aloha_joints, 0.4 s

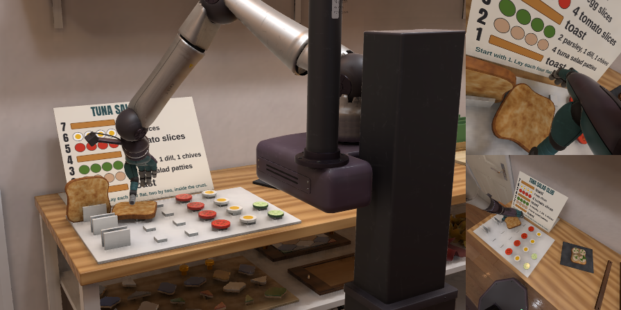R joints -26 63 19 83 97 -47 -57, 571 287 64, 0 0 -100, 91 -41 0, 96, tips 15 -28 113, 21 122 113, 3 122 114, -12 124 111, -29 119 90. Torso joints 852. Base. Camera -831 708 529, 87 -44 -24, -45 -89 -1
[-0.450, 1.099, 0.330, 1.455, 1.698, -0.816, -0.990, 1.00, 0.015, -0.028, 0.113, 0.021, 0.122, 0.113, 0.003, 0.122, 0.114, -0.012, 0.124, 0.111, -0.029, 0.119, 0.090, 0.852, 0.000, 0.000, 0.000]

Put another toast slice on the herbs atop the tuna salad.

[-0.460, 1.137, 0.320, 1.436, 1.679, -0.806, -0.970, 1.00, 0.015, -0.029, 0.113, 0.021, 0.123, 0.113, 0.004, 0.122, 0.114, -0.012, 0.124, 0.111, -0.029, 0.119, 0.090, 0.852, 0.000, 0.000, 0.000]
